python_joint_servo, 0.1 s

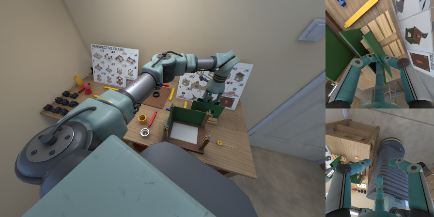R joints 4 124 -8 108 -68 89 -19, 336 -428 322, 0 29 -96, -100 0 0, 49, tips 0 -33 147, 28 16 147, -28 16 146. L joints 87 12 -90 60 -126 107 33, 614 76 129, 0 0 -100, 95 32 0, 6, tips 0 12 147, 9 -6 147, -9 -6 148. Torso joints 329. Base. Head 35 50. Camera 88 42 599, 52 37 -77, 57 -82 0
right.servo_j([0.070, 2.157, -0.134, 1.888, -1.180, 1.556, -0.332])
right.gripper.move(0.049)
right.move_thumb(0.000, -0.033, 0.147)
right.move_index(0.028, 0.016, 0.147)
right.move_middle(-0.028, 0.016, 0.146)
left.servo_j([1.526, 0.214, -1.569, 1.054, -2.198, 1.869, 0.571])
left.gripper.move(0.006)
left.move_thumb(0.000, 0.012, 0.147)
left.move_index(0.009, -0.006, 0.147)
left.move_middle(-0.009, -0.006, 0.148)
torso.move(0.329)
base.move(0.000, 0.000, 0.000)
head.move(0.611, 0.874)

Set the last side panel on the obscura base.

right.move_thumb(0.000, -0.032, 0.147)
left.servo_j([1.551, 0.213, -1.571, 1.053, -2.189, 1.890, 0.560])
left.gripper.move(0.002)
left.move_thumb(0.000, 0.010, 0.146)
left.move_index(0.008, -0.005, 0.146)
left.move_middle(-0.005, -0.002, 0.146)
